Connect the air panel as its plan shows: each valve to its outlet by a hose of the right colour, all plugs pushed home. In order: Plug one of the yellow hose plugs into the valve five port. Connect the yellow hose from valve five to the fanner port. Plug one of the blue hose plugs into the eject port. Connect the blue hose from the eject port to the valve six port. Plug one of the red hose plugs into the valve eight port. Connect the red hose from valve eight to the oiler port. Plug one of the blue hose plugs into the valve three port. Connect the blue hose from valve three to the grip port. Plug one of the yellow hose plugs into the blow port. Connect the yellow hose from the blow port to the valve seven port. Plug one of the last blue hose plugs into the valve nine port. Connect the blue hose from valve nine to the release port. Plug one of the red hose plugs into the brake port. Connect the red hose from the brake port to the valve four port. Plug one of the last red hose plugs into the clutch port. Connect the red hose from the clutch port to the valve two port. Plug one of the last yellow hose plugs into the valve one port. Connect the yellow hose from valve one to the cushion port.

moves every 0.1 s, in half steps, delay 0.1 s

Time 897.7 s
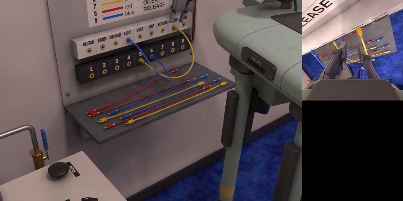C532 R534635634475596509596524516031e614615579

R564556568496532515500e547544497
R554572557497532516500e551550495
R548584549499534517500
R537596540502534517500
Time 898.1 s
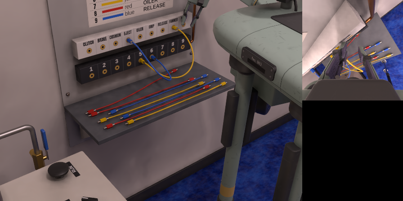C532 R547647648466593512593535493030e624624579

R526608534500534516500e557570484
R515616523500536516500e556568479
R506610508500534518500e549562478
R503620500502534517500
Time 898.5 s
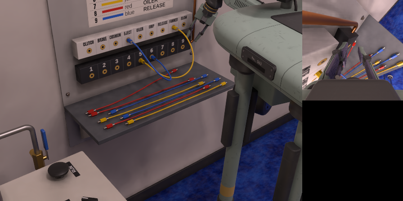C532 R553666655458588522583547471031e636638576

R496660502496534512500
R496514512496500499500
R498512509498500499500
hold
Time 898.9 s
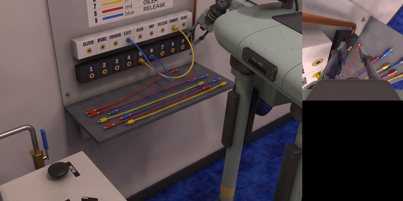C532 R553667654452581534575558468033e643642571

R499514507494500495504
hold
R501512506
R499510504
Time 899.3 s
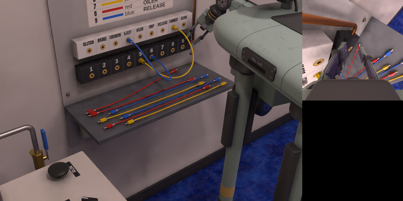C532 R553667654452581534575558468035e643643571

R500508503497502497500
hold
R500506500e496486502
R500504500e496486502
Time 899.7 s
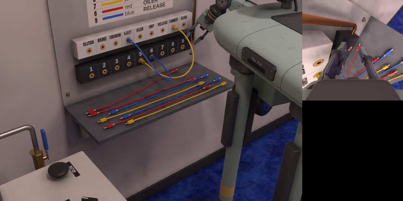C532 R553667654452581534575558467035e643643571

R498504499e500496500
hold
R498502499498500499465
R505502491
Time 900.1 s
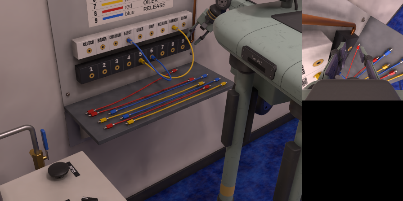C532 R553667654452581534575558467035e643641571

R515504479
R518514471500502500500
R516530474499504502500
R508552484499510504500e525526479
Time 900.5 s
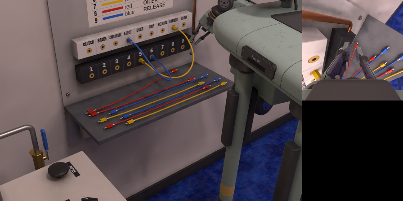C532 R556669650453581534575557466012e646642568

R503566490499514507500e520528482
R499574492498516509500
R494574495498518509500
R484568497499518507500
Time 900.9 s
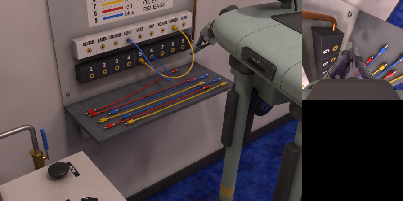C532 R557681648453580537569560459000e651649564

R474570500499518507500
R459562500498518509500e487526513
R446552500498518509500e482516519
R437534495501512506500
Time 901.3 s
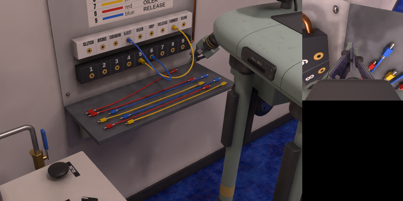C532 R552695648453577542559563450000e650656565

R431522493500506503500
R428508490
R426504489e457494537
R431504493
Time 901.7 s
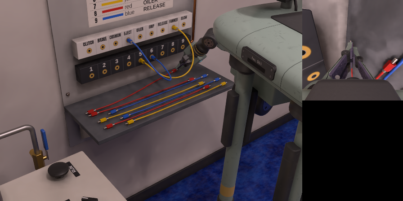C532 R538701646453576545554565446000e643658571

R440510497
R455518505
R474522510
R491518508500500500500
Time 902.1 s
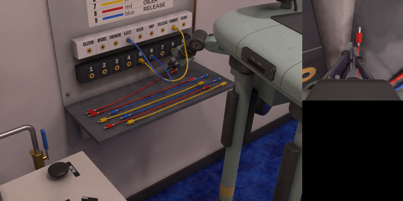C532 R525703646454576545554565446000e634659578

R505510497498500496500
R516502487495500493500
R519500480494500492500e508478496
R523500478491500492500
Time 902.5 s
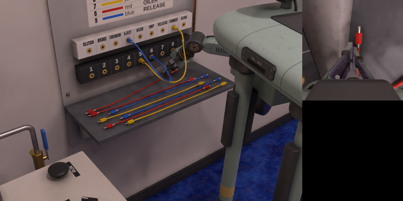C532 R525705645455578544556562445000e633659578

R525500476489500491500
R525500476490500490500
R523500475490500490500
R525500476490500490500
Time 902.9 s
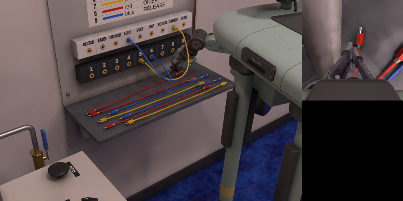C532 R530705641461583539559555442000e636655577

R523498478490500490500
R523500478489500491500e507480495
R523498478491500492500
R523490485495500493500
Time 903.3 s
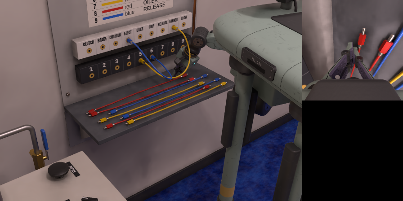C532 R535705636466588533563547438000e637652576

R519480492497500495500
R519476502495500496500
R521480509494500492500
R523486513490502484500
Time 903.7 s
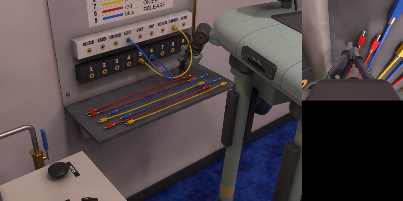C532 R539702634470591530564543436000e639649575

R523494516483502476500
R524498517482502472500
R526500519481502469500e446462528
R521500515485502475500e454468522
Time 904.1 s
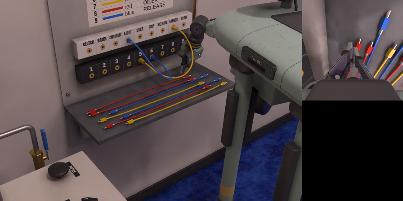C532 R544700637484597520569526432000e632643579

R515500510490502481500
R509500505493500489500
hold
R502502501
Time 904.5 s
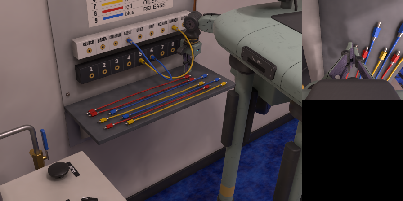C532 R548700639498599512571510430000e625638582

hold
R500500500500500500519
R497500497500504500500
R494500492502508501500
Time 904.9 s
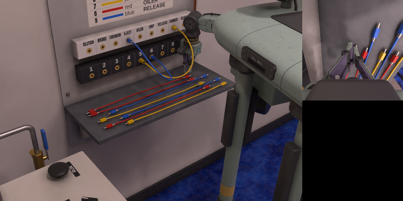C532 R548700639498599511571509430000e625638583

R487500487503514500500
R484500482501520498500
R481500479501524498500
R481500479503524500500
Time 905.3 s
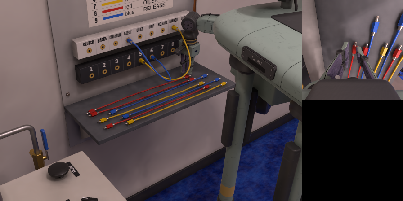C532 R546700637500599513564510424019e624638583

R484500482503520500500
R487500487500514500500
R492506494500508500500e493494502
R497514500
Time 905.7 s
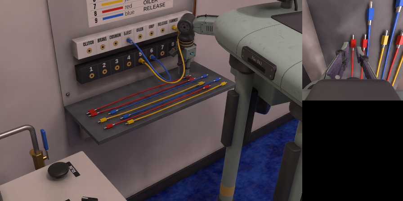C532 R543700633501599514552511416019e622637583

R500520503
R500520503
R500516500
R500514500
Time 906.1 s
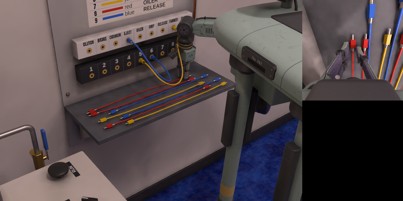C532 R542703634501599514551511415019e622638584

R500512500
hold
R499502502
hold
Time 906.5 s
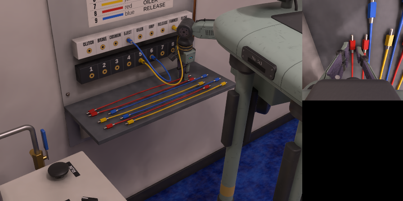C532 R542705634502599514551511415019e622639584

R499502502500500500481
hold
hold
hold
hold
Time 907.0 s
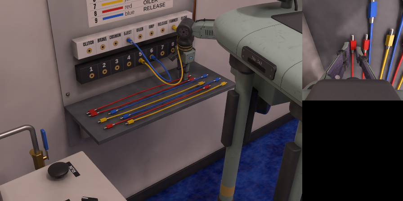C532 R542705634502599514551511415015e621639584

hold
hold
hold
R502490501
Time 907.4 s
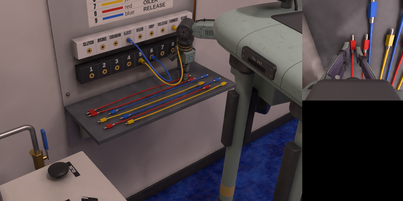C532 R542705634502599514551511415014e621639584

R506478502
R521476512
R539482524e520488488
R562492538e528492484
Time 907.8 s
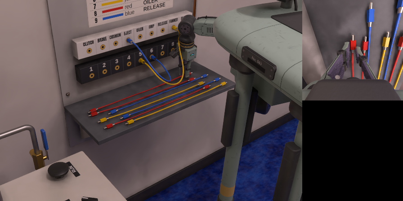C532 R545702635501599514551511415014e623638583

R576494546e532498483
R575492544498498499500e532504483
R569484539501494498500e530500483
R547478525501486498500e523496485
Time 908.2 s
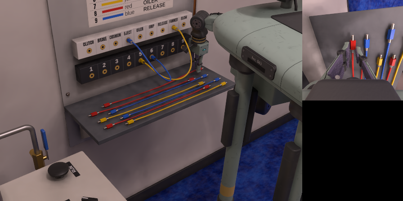C532 R560700644501599513552510415014e629637580

R528474513500476500500e513490490
R520478504500468500500
R518486497503464503500
R515490494502462504500
